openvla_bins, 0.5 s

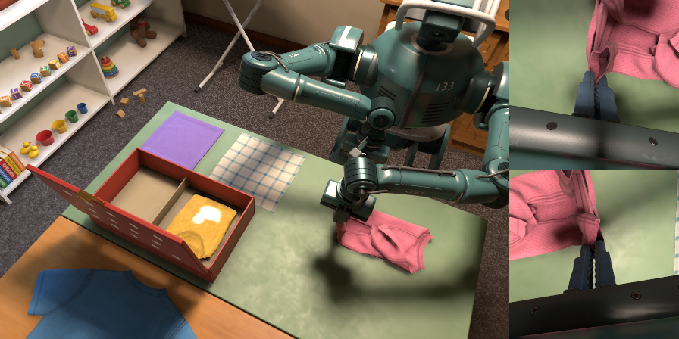R 255 27 1023, -16 75 64, -91 -37 20, 5. L 208 119 958, -2 51 86, 91 37 -20, 3. Base. Camera 946, -1 -61 -79

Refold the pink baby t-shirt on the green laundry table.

178 140 105 131 123 132 15 174 139 105 132 123 132 3 128 128 128
